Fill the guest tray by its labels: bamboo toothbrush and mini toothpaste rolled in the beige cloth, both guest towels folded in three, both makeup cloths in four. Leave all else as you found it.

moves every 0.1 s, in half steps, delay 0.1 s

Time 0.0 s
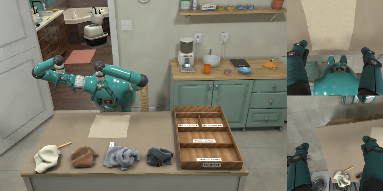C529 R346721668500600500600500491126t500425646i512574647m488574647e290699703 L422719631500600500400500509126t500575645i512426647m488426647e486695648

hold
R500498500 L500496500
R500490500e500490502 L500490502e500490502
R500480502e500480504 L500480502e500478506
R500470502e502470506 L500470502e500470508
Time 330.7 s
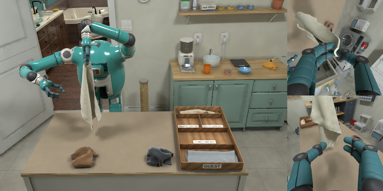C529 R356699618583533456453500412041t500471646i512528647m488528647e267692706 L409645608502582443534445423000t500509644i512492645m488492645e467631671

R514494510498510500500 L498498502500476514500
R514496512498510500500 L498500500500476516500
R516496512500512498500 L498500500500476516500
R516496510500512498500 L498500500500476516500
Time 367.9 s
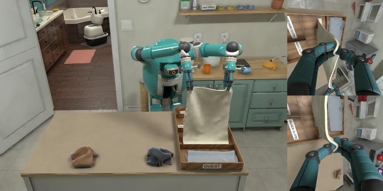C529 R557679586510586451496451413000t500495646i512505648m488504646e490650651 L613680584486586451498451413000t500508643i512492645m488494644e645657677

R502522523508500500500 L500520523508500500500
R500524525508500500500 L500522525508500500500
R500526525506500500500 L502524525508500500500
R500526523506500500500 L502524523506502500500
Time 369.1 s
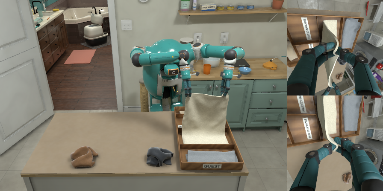C529 R558697599511592462496462408000t500495646i512505648m488505646e483658648 L613698597486592462498462408000t500508643i512492645m488494644e654664684

R500518508502500501500 L500516506
R499508504 L501510502
hold
L500500500
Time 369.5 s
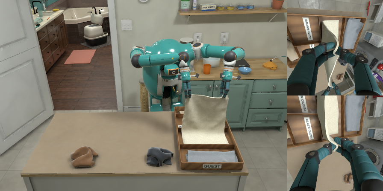C529 R558700600511592462496462407000t500495646i512505648m488505646e483660648 L613700598486592463498462407000t500508643i512492645m488494644e655665684

R500500500
hold
hold
hold
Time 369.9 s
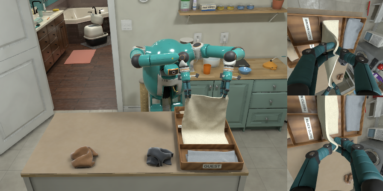C529 R558700600511592462496463407000t500495646i512505648m488505646e483660648 L613700598486592463498462407000t500508643i512492645m488494644e655665684

hold
hold
hold
hold
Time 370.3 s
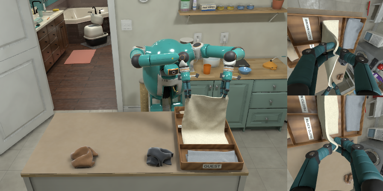C529 R558700600511592462496463407000t500495646i512505648m488505646e483660648 L613700598486592463498462407000t500508643i512492645m488494644e655665684

hold
hold
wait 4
R501504498 L500504500
R501508498 L501508498
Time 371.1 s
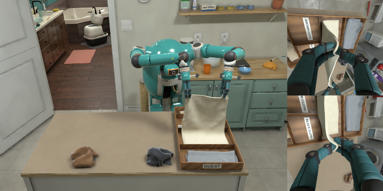C529 R558700600511592462496463407000t500495646i512505648m488505646e483660648 L613700598486592463498462407000t500508643i512492645m488494644e655665684

R499512498 L501512496
R499514496 L499514496
R500518492 L500516494
R501520490 L499518489
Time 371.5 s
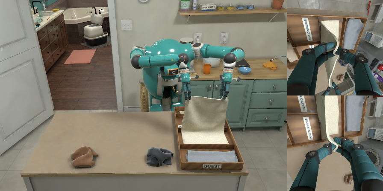C529 R558703600511592462496463407000t500495646i512505648m488505646e482661648 L613703598486592463498463407000t500508643i512492645m488494644e655666684

R500522484498500499500 L499522481498500499500
R500524475496500501500 L498526475496500499500
R499528471494500500500 L499528471494500498500
R498530468494500500500 L502528469494500500500
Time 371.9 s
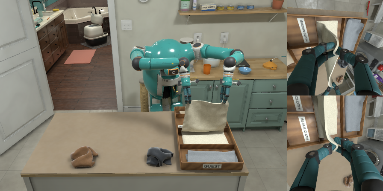C529 R558708595510591461496461408000t500495646i512505648m488505646e483664647 L613708593486591461498461408000t500508643i512492645m488494644e653669682

R498530468494500500500 L500528469494500500500
R498528468494500498500 L500530469494500500500
R498528468494500498500 L498530468494500500500
R498528467494500500500 L498530467494500500500
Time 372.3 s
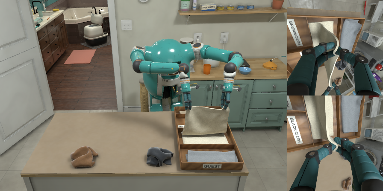C529 R557714588511590457496457410000t500495646i512505648m488504646e484668647 L613714586486589458498457410000t500508643i512492645m488494644e651672679

R501530465494500500500 L499530465494500500500
R499532463494500500500 L499530463494500500500
R499532463494500500500 L499530463494500500500
R498530462494500500500 L499530463492498498500
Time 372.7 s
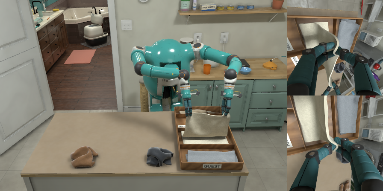C529 R557721580510588453496453412000t500495646i512505648m488504646e487672647 L613721578486588454498453412000t500508643i512492645m488494644e646676676

R498530467494500500500 L499528465492498498500
R500526469492500500500 L498526467494500500500
R501522473 L499524473494500500500
R499522479494500498500 L499522479494500500500
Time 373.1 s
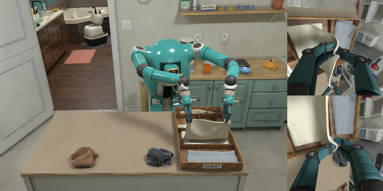C529 R557727572510585449497449414000t500495646i512505648m488504646e491677647 L612727570486585450498449414000t500508643i512492645m488494644e641680672

R500520484494500500500 L500520485494500500500
R499518487494500500500e502504501 L499518489494500500500
R501514490494500500500 L501516490494500500500
R498512491494500500500 L500514492494500500500
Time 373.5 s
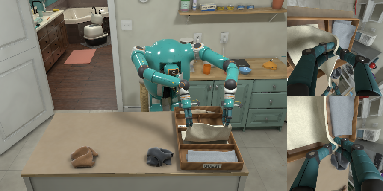C529 R557731569510583445496445416000t500495646i512505648m488504646e492679647 L612731567486583446498445416000t500508643i512492645m488494644e639683671

R500512494 L500510494
R499510496498500499500 L499510496498500499500
hold
hold
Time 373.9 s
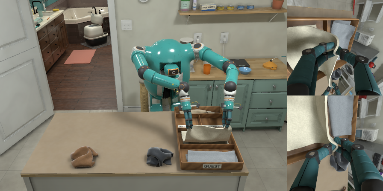C529 R557734568510582443497443418000t500495646i512505648m488504646e493680647 L612734566486582444498443418000t500508643i512492644m488494644e639685671

hold
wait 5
R500506500 L500506500
R500514500 L500514500
R502522501 L500522500
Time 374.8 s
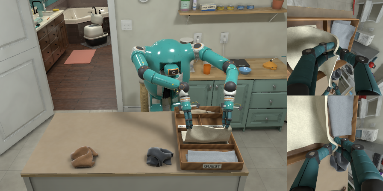C529 R557734568510582443497443418000t500495646i512505648m488504646e492681647 L612734566486581444498443418000t500508643i512492645m488494644e639686671

R501524502 L499522502
R500524508 L500524506
R501524513 L501526513
R499526518 L503526519
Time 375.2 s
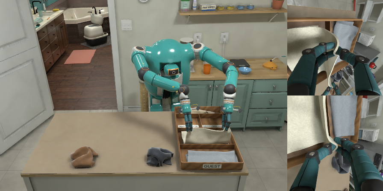C529 R557740569510582443496443418000t500495646i512505648m488504646e492684647 L612740567486582444498443418000t500508643i512492645m488494644e640689672

R500528525 L502526525502500501500
R499526529502500501500 L501528529
R501526529 L501526529502500501500
R500526531504500499500 L503524530504500501500
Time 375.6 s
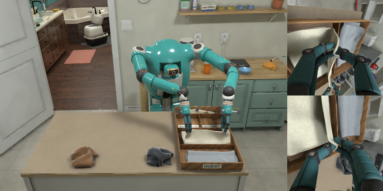C529 R557745574510582444497444417000t500495646i512505648m488504646e488687647 L612746572486582445498444417000t500508643i512492645m488494644e645691676

R498526531506500500500 L503524530506500500500
R498522531508500500500e490502499 L502524532509500498500
R500524533511500499500e492502500 L502524532511500499500
R500520533513500499500 L505520530512500501500
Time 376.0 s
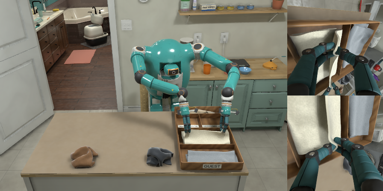C529 R557750580510584447496447415000t500495646i512505648m488504646e486688647 L613750578486584448498447415000t500508643i512492645m488494644e648692678

R500518531512500501500 L503518530510502501500
R502514525510500501500 L499516527510500501500
R502512523509500498500 L500512525510500501500
R501510521508500500500 L501510521508500500500
